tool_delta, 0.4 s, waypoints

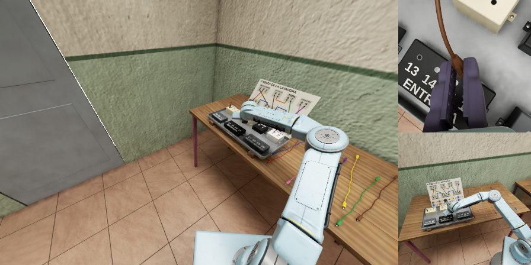R 293 494 727, 19 71 68, 97 -4 -23, 9. Base. Camera 620, 0 65 76, 100 0 0

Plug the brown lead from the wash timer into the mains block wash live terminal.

R504477503487528514491 B500500500
